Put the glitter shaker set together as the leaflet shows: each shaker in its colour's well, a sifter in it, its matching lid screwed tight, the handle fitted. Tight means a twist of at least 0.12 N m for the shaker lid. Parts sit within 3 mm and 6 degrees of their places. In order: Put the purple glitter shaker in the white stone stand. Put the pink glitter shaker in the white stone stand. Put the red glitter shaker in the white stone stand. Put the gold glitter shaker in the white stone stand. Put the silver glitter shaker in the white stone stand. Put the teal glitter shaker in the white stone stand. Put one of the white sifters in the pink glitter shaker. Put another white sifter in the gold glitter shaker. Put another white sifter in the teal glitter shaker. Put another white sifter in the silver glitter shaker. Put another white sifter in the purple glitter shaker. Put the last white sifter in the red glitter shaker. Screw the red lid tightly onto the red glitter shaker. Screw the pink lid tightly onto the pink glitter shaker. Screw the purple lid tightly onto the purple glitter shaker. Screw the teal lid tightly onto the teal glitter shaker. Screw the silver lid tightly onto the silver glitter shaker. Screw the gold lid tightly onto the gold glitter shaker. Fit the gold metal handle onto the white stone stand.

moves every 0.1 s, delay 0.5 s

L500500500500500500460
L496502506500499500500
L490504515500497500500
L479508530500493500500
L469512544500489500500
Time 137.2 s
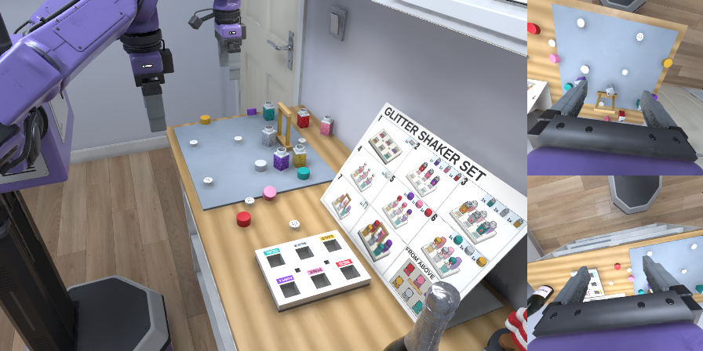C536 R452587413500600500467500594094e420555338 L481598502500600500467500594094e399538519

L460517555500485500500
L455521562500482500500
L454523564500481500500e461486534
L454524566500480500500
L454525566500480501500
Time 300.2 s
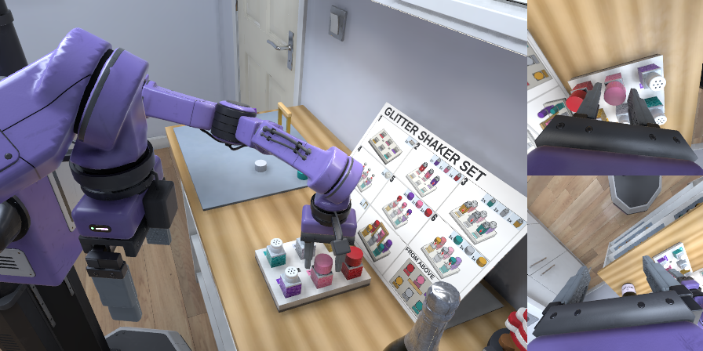C536 R470587318500600500510500600094e411555263 L534648373501600500401501514046e487606443

L501499499500436500500
L500499500500428500500e503488501
L500499501500425500500
L500499500500424500500e502488501
L500500500500423500500
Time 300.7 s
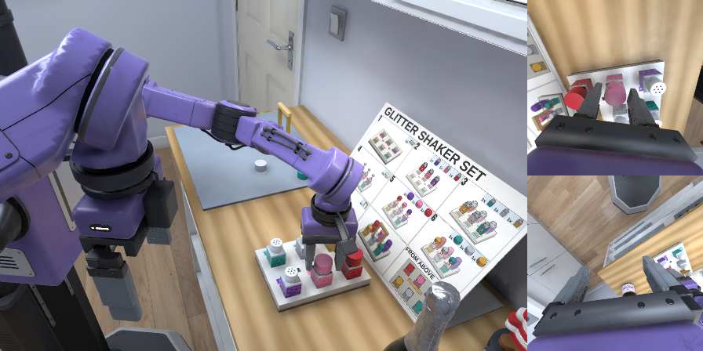C536 R470587318500600500510500600094e411555263 L534647373501600500401501488046e487605442

L500500500500423500500e502489500
L500499501500423500500
L499499501500424500500e502487502
L500499501500424500500
L499500500500424500500e501489501
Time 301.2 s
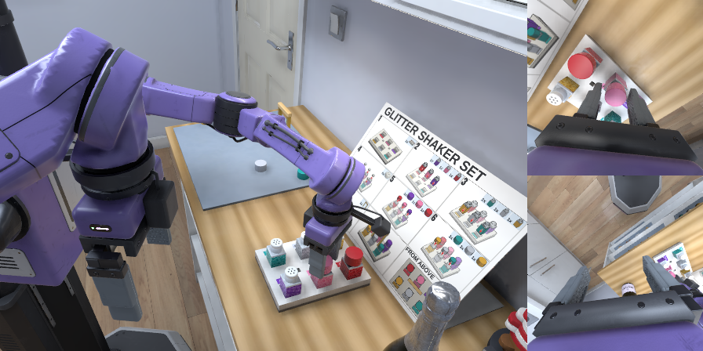C536 R470587318500600500510500600094e411555263 L534647373500600501458501409046e488599443

L500500501500423500500
L500500500500423500500
L500499501500423500500e501484502
L500499500500423500500
L500500500499424500500e500486502
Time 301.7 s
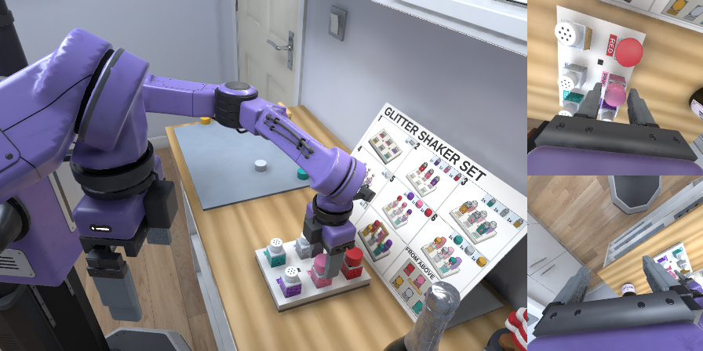C536 R470587318500600500510500600094e411555263 L533647373500600501557501418046e489594444

L500500500500424500500e500486499
L500500499499424500500
L500500500500423500500e499486499
L500500500500423500500
L499500500500423500500e498486499
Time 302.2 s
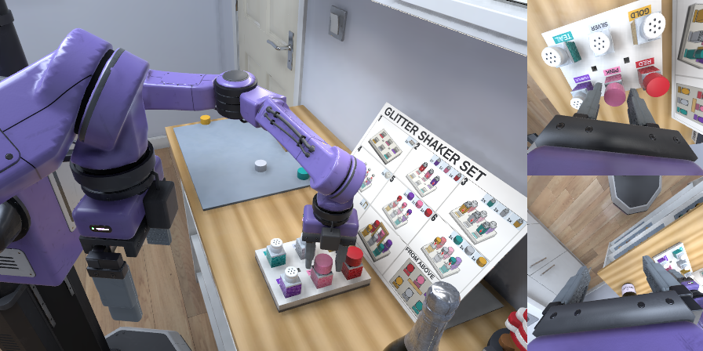C536 R470587318500600500510500600094e411555263 L533647373500600500600500510046e489588444

L500500500499424500500
L500500500499424500500
L500500500500424500500e496482495
L500499500500423500500
L500499500500423500500e496483491
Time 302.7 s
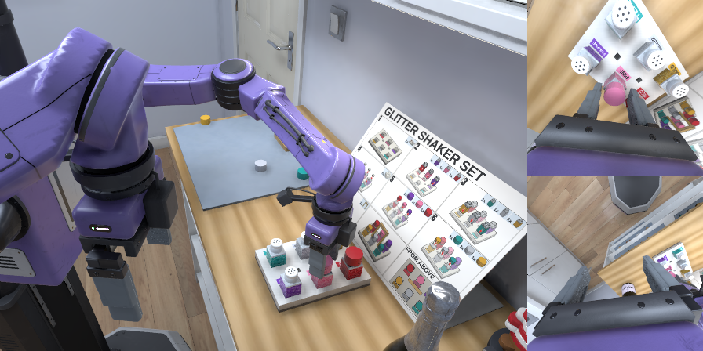C536 R470587318500600500510500600094e411555263 L533647372500600500541500591046e489582444

L500499500500423500500
L500500500499425500500
L500500500499430500500
L500500500500439500460e488474480
L500499500500457500460
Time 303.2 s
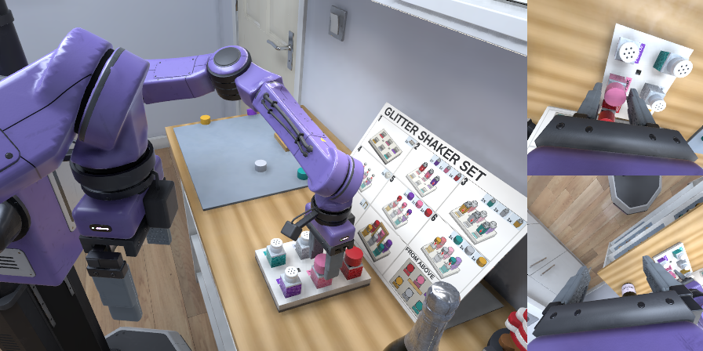C536 R470587318500600500510500600094e411555263 L534647372501600500441501581046e487574441

L501499500500476500460
L501499500500490500490
L501499501500499500490e497495497
L501499501500514499490e497494496
L500499501500532499500
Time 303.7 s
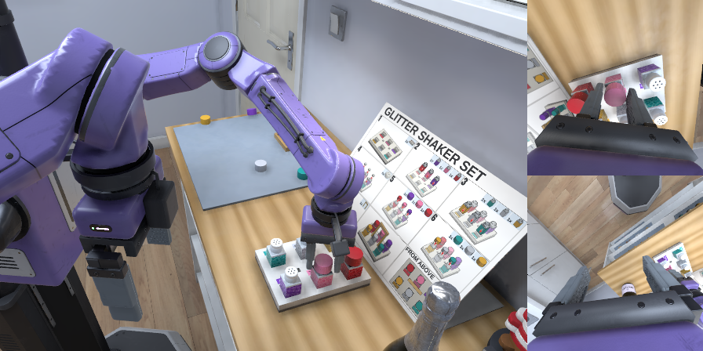C536 R470587318500600500510500600094e411555263 L534648373501600500400501503033e484566435

L500499500500551499500
L500500501500564500500
L500500501500572500500e508514514
L500501501500575500500
L501501501500576500500e508519515
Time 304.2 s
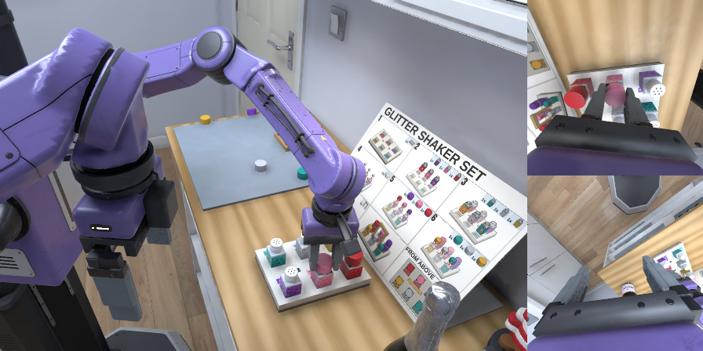C536 R470587318500600500510500600094e411555263 L534647373501600500400501507033e483564433

L501501501500576500500
L500500501500576500500e507520512
L500500500500576500500
L500500500500576500500
L500501500500576500500e504519507
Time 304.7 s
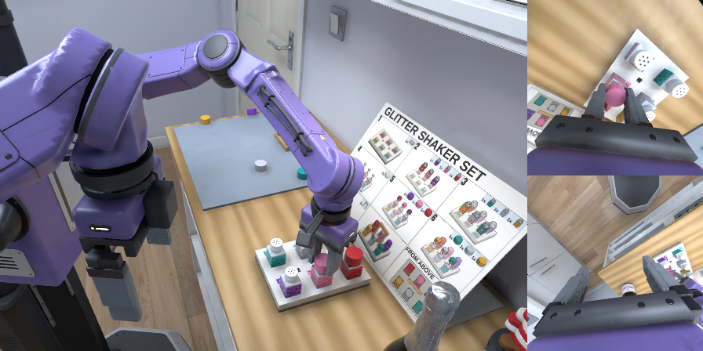C536 R470587318500600500510500600094e411555263 L534647372501600499447501585033e486568438

L500501500500576500500
L500501500500576500500e503520506
L500500500500576500500
L500500500500577500500e502520504
L500500500500577500500
